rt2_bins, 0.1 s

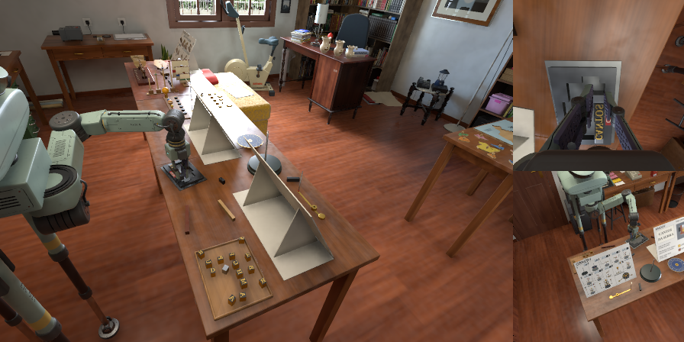R 586 243 39, 0 0 -100, -97 -24 0, 17. Base. Camera 457 -680 746, 37 71 -60, 90 -42 6

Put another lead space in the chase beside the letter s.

0 128 128 128 128 128 128 186 128 128 128
